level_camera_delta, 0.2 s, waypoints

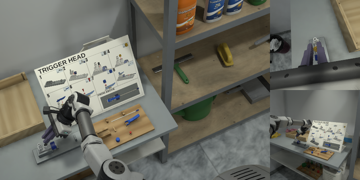R -406 1307 735, -67 67 -31, -42 0 91, 11. Base. Camera 1422, -3 80 59, 100 4 0

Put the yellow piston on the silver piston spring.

R497500498500499501497
